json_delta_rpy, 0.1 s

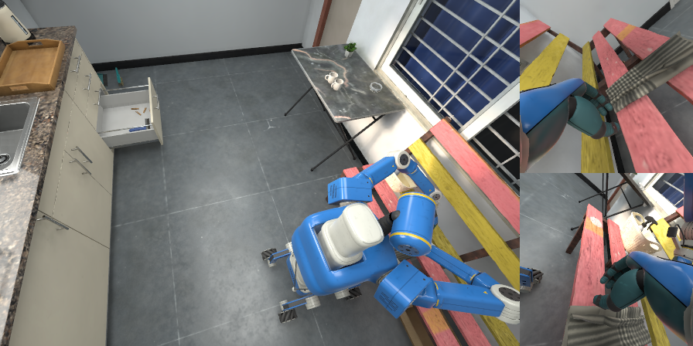R 404 0 404, -1 0 -100, 48 88 -1, 26, tips 15 26 125, 21 67 126, 4 67 125. L 617 34 394, 0 0 -100, -16 99 0, 27, tips 15 -26 125, 21 -67 126, 4 -67 125. Base. Camera -544 -148 1683, 20 50 -84, 96 -28 6

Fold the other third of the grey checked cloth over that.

{}
